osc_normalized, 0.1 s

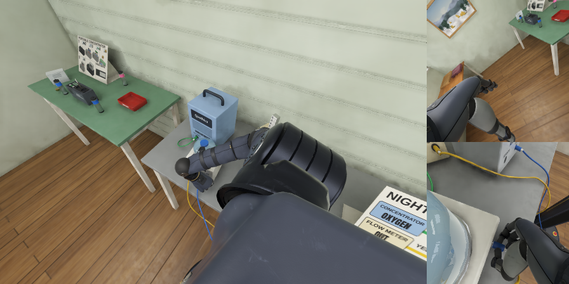R 350 -385 34, 37 -31 -88, -93 -6 -37, 1, tips 17 35 106, 18 58 108, 6 45 63, -10 43 56, -22 41 51. L 429 220 538, 0 0 -100, -100 0 0, 96, tips 15 12 123, 21 -106 124, 4 -106 125, -13 -107 122, -28 -104 102. Base. Head -58 50. Camera 90 -63 812, 34 -55 -76, -85 -53 0

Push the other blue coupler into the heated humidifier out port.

[-0.001, -0.007, -0.002, 0.000, 0.000, 0.000, 1.00, 0.000, 0.000, 0.000, 0.000, 0.000, 0.000, 0.000, 0.000, 0.000, 0.000, 0.000, 0.000, 0.000, 0.000, 0.000, 0.000, 0.000, 0.000, 0.000, 0.000, 0.000, -1.00, 0.000, 0.000, 0.000, 0.000, 0.000, 0.000, 0.000, 0.000, 0.000, 0.000, 0.000, 0.000, 0.000, 0.000, 0.000, 0.000, 0.000, 0.000, 0.000, 0.000]
